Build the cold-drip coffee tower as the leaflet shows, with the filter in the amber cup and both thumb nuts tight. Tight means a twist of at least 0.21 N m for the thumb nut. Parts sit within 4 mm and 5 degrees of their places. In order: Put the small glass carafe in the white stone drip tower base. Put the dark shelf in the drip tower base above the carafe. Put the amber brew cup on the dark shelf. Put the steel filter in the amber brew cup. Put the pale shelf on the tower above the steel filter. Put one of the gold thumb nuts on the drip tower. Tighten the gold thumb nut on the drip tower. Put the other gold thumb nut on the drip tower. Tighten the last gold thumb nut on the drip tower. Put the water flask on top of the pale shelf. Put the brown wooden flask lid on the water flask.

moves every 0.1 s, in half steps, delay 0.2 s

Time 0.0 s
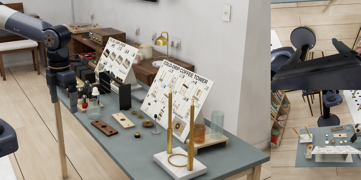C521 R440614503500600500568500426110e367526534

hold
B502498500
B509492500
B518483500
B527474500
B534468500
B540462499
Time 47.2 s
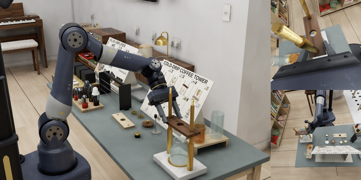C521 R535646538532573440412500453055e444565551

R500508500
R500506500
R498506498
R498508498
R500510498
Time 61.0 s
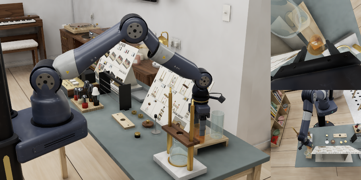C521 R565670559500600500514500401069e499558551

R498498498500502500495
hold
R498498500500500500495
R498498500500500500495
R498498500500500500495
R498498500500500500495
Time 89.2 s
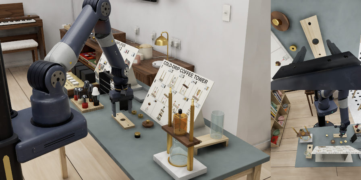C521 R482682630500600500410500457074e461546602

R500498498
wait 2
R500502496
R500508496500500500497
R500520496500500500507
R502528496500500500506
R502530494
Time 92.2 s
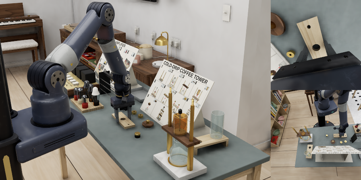C521 R483690629500600500409500458055e465552604

R506432492
R515424473
R526414457
R531412444
R529412443
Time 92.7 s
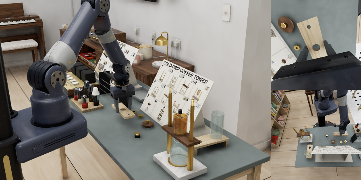C521 R485674627500600500409500458055e461540597

R529412441
R531412440
R533412442
R533414444
R535418444
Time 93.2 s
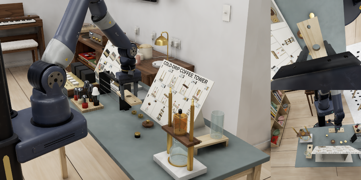C521 R493651612500600501409500458055e455524577

R535422442
R537424438500498500500
R535430436
R537432434
R541434430498498500500
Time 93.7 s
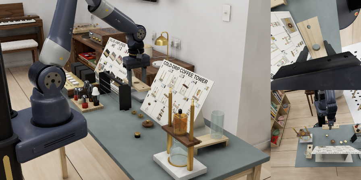C521 R502629596500600501410500457055e448516561

R545442426
R546446420500498500500
R546450416500496500500
R544454416
R544462418498498500500
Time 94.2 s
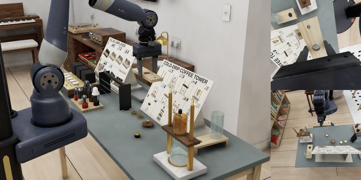C521 R514612577499600501410500456055e444513552

R544470420498498500500
R544478420
R539486426500498498500
R537496430
R537504430
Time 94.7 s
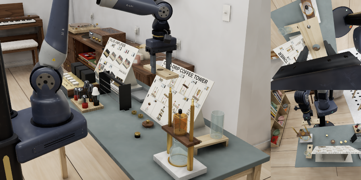C521 R526602555499600500411499454055e448514546

R537514432
R537518430
R535520432
R529518439
R520514457
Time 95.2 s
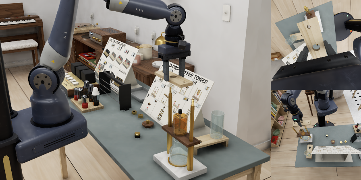C521 R536604536500600501412500453055e457517540

R511510475
R504506492
R500506498
R498508500
R498508500
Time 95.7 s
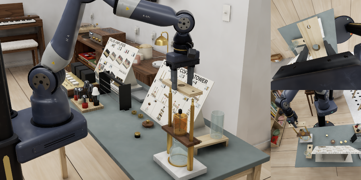C521 R541608526500600500412500453055e462520536

R498506502
R500506502
hold
hold
R498500500
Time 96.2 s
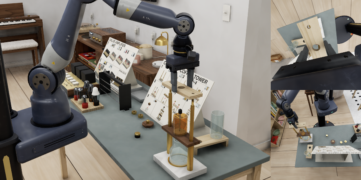C521 R541610526500600500412500453055e463521536

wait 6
R498498502
hold
hold
hold
R498500500
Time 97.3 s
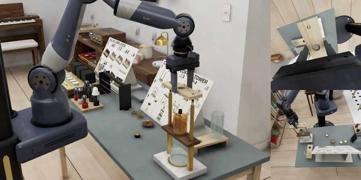C521 R541611526500600500412500453055e463521537

hold
R498502500
R498506500
R498508500
R498506500
R498506500
R500508500
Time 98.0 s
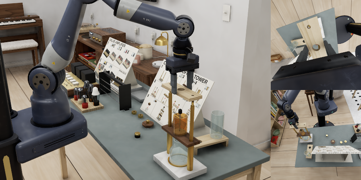C521 R541612526500600500412500453055e463521537

R500508502
R500506502
R500506500
R500506500
R500506498
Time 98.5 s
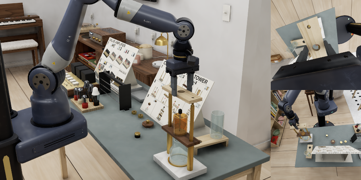C521 R541615526500600500412500453055e464521536

R498506500
R498508500
R498506500
R498506500
R496506502
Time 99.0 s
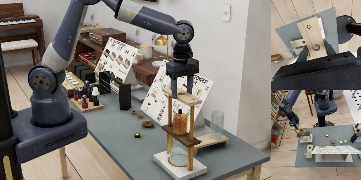C521 R541617526500600500412500453055e465522536

R498506502
R500506502
R500508502
R500508500
R500510500
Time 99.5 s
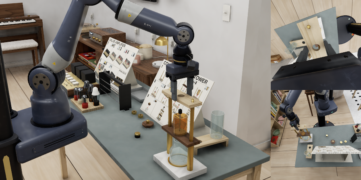C521 R541618526500600500412500453055e466522536

R500498500
hold
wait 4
R500500500500500500515
hold
hold
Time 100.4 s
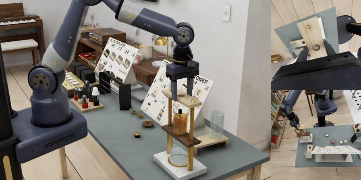C521 R541618526500600500412500453055e466522536

hold
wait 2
R498488500
R496472500
R496450500
R498436506500496500497
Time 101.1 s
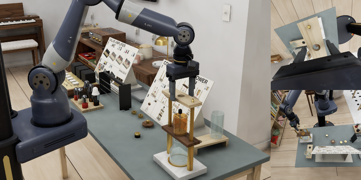C521 R541618526500600500412500453070e466522536

R492444534500486500507
R483466567500478500497
R474486591500472500500
R469498602500468500500
R467504602500466502497
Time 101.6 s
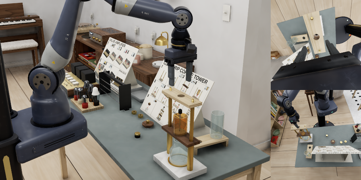C521 R540605534500600500416500445064e460519540

R467506602500466500495
R467514598502466500500
R466522594502466500497
R468532590500464500500
R470540582500464500500
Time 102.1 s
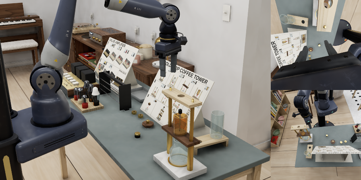C521 R531606561500600500437500422059e454516548

R468548576502464500500
R467552570502464500495
R465556570502462502500
R467556570500464500497
R467558572500464500500
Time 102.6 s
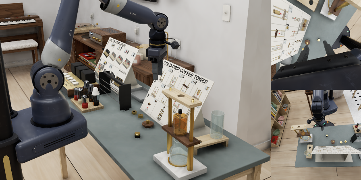C521 R523618583500600500467500406051e454517557

R467556570502464500500
R467554570502464500500
R467552572502464500495
R468554576502464500500
R470558576500464500500
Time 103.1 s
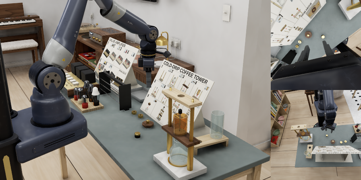C521 R514634603500600499501499400048e458522568

R473558573500466500500
R477558569502468500496
R481558561502474500500
R483562557502476500500
R492564548502480500500
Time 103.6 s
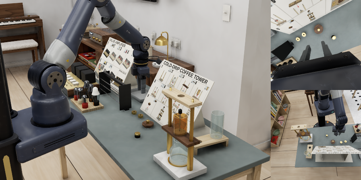C521 R507649623500600499533499405039e462531583

R500568542500482500500
R504570536500486500500
R506570532502488500500
R505564526502490500500
R501558522502492500500
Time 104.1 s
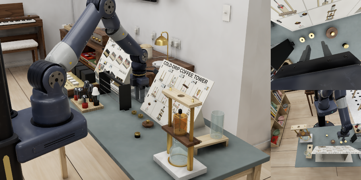C521 R505668636500600499550499413039e467545596

R499542512
R498530502500498498500
R500520498
R498516498
R498510498
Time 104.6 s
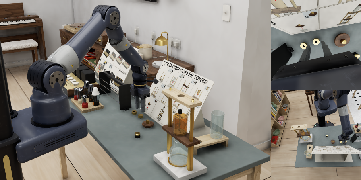C521 R505682641500600500555500416039e471556602

R498506498
hold
R500500498
hold
hold
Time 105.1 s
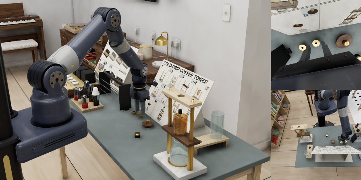C521 R505685641500600499555499416039e471558603

hold
hold
hold
R500498496
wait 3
R500500498500500500503
hold
R500504498502500500496
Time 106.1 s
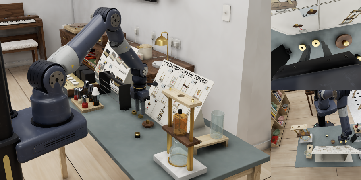C521 R505685641500600499555499416040e472558603

R500508498502500500495
R500512496
R502510498
R502508498
R500508498
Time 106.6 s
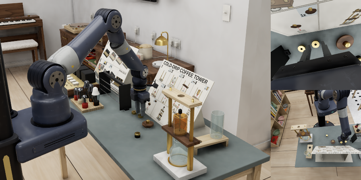C521 R505687641500600500555500416037e472559603

R500510498
R500510500500500500503
R500508500
hold
R500500498500498500496
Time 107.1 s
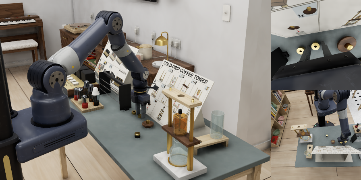C521 R506690641500600500555500416040e473562604

hold
hold
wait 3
R498498498500500500494
hold
R500498498502500500494
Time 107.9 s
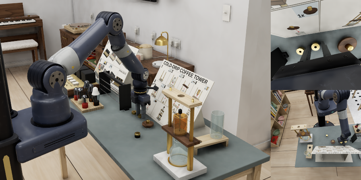C521 R506691641500600500555500417036e473562604

R500498498502500500494
R500498498500502500494
hold
R500498498500500500494
hold
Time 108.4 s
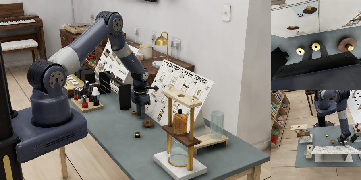C521 R506691641500600500555500416027e473562604

hold
R498492498
R498484498
R496470498
R494458498
R498442490
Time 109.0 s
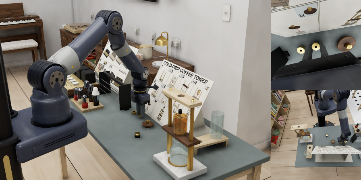C521 R506688641500600500555500416026e473561604

R503430480
R510422457
R515416439500502500500
R521414427
R523418427
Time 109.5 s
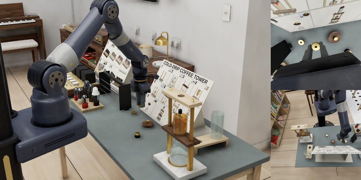C521 R507671635500600500555500416026e470549597

R525414431498502500500
R525412437
R525414433498502500500
R525416427
R525422427500502500500
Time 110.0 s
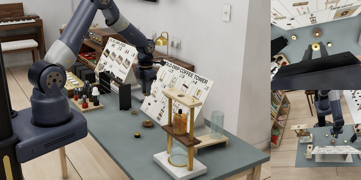C521 R513648617500600500553500415026e465532580

R525430427500504500500
R528432425
R532430422498502500500
R534434422498502500500
R536440418500504500500
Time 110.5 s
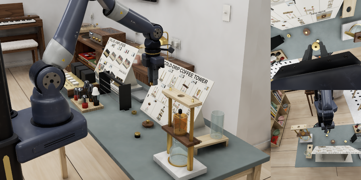C521 R520628597500600500551500414026e459522565

R540450416500504500500
R544454412498504500500
R544458412498504500500
R546458408500504500500
R546462410500504500500
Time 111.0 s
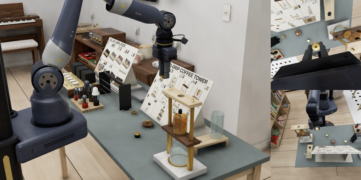C521 R531614574500600500549500413026e457518554

R548466410498506500500
R550472410498506500500
R550474406500506500500
R542476406
R532480408498504498500
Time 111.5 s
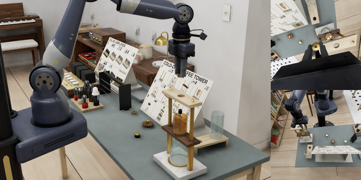C521 R545605549499600500544500410026e463521546

R522488413
R514498421500502500500
R506508424500502500500
R498516426
R491518436
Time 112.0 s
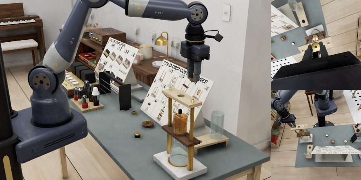C521 R552602526499600500542500409026e469525537

R485518447
R488516467
R493514484
R496512496
R498510500
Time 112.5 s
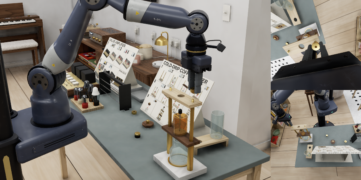C521 R550607512500600500542500409026e470526530

R498508502
R498506502
R496504500
R496502500
hold
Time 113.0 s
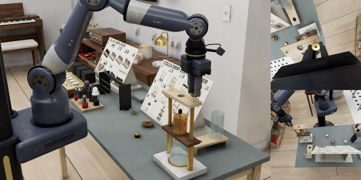C521 R550609512500600500542500409026e470526530

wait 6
R498500502
hold
hold
hold
hold
R498500502
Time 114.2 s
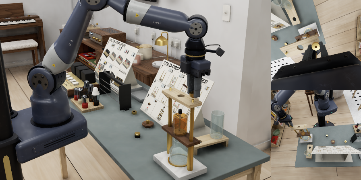C521 R549610512500600500542500409026e470526530

hold
R498502502
R498502502
R498502502
R498502502
hold
R496502502
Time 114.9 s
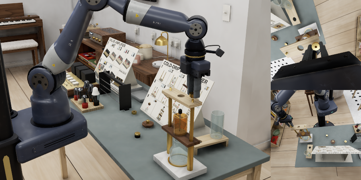C521 R549611513500600500542500409026e470526530

R496502502
hold
R500500500
hold
hold
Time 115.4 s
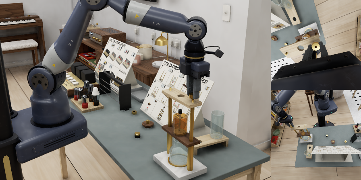C521 R549612513500600500542500409026e470526531

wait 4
R498500500
hold
R498500498
hold
R496498498
R496498498
hold
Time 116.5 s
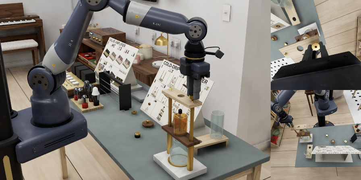C521 R549612513500600500542500409026e471526530

hold
R498500500
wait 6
R498500500
hold
R498500500
R498502500
hold
R498504500
hold
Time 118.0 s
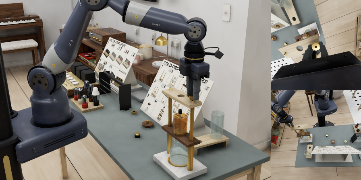C521 R549612512500600500542500409026e470526530

hold
hold
R498500500
hold
R498502498
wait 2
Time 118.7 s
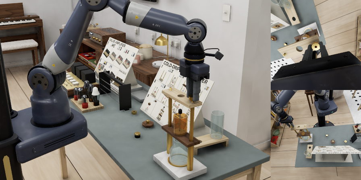C521 R549613512500600500542500409026e471526530

R498500500
hold
R498500500
hold
hold
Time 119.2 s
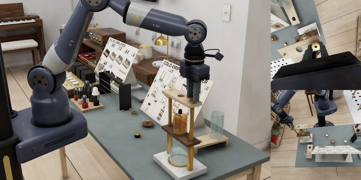C521 R549614512500600500542500409027e471527530

hold
hold
hold
hold
R498498500500500500506
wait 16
R498498500500504500500
R498498500500516500500
R498498500500526500500
R498498500500530500500
R498498500500532500500
R498498500500532500500
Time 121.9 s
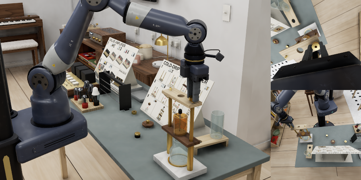C521 R549614512500600500532500405027e471527530

R498498500500530500500
R498498500500530500500
R498498500500532500500
R498498500500532500500
R498498500500530500500
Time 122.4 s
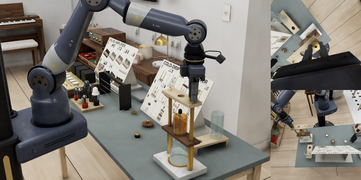C521 R549614512500600500503500400027e471527530

R498498500500530500500
R498498500500532500500
R498498500500530500500
R498498500500530500500
R498498500500530500500
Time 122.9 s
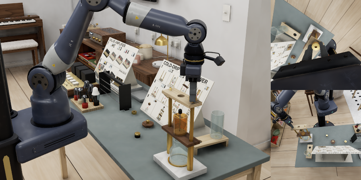C521 R549614512500600500474500403027e471527530

R498498500500530500500
R498498500500532500500
R498498500500528500500
hold
R498498500500504500500
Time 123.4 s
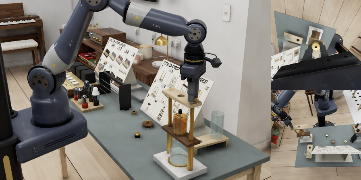C521 R549614512500600500448500415027e471527530

hold
hold
R498498500500510500500
R498498500500540500500
R498498500500568500500
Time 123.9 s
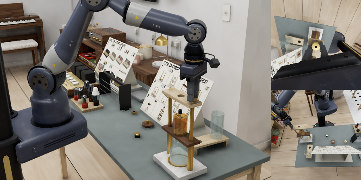C521 R549614512500600500442500419027e471527530

R498498500500580500500
R498498500500580500500
R498498500500580500500
R498498500500580500500
R498498500500580500500
